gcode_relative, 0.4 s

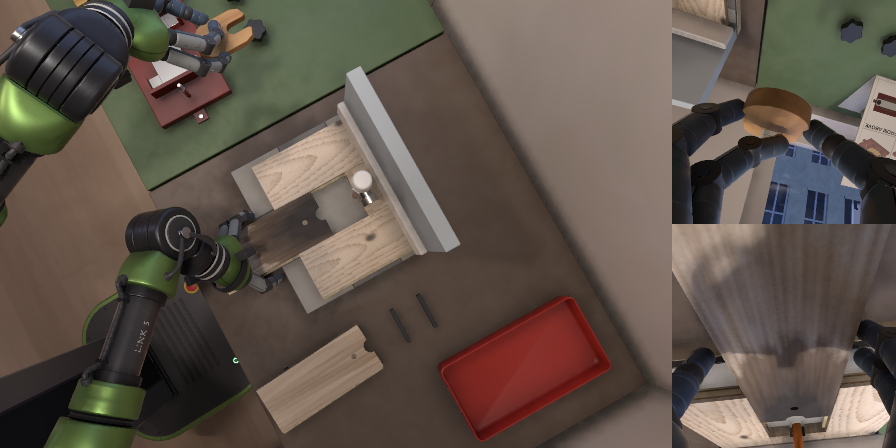R 472 73 864, 34 1 -94, 5 100 3, 107, tips 0 -63 145, 12 61 147, -12 62 147. L 595 342 1095, 64 -4 -77, -10 98 -14, 26, tips 0 23 144, 12 -36 147, -12 -3 139. Base. Camera 586 7 1708, 3 4 -100, 85 -52 1

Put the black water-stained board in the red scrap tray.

T1 G91 G1 X0.0 Y0.0 Z0.0 A0.0 B0.0 C0.0 S95.9
T1 M100 (thumb) 0.0 11.2 0.7
T1 M100 (index) 0.0 -8.0 0.6
T1 M100 (middle) 0.0 -7.1 0.1
T2 G91 G1 X0.0 Y0.0 Z0.0 A0.0 B0.0 C0.0 S10.4
